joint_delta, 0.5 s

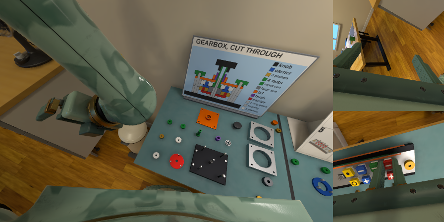R joints 75 128 -119 94 -83 49 138, 40 -667 810, 2 1 -100, 32 95 1, 17. L joints 152 -1 -134 138 156 -105 139, 290 242 1047, 3 85 -53, 20 -52 -83, 110. Torso joints 288. Base. Camera 157 4 1311, 56 3 -83, 5 -100 0

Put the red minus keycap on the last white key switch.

R514486479483507492497483 L501496502497505498499500 B500500500
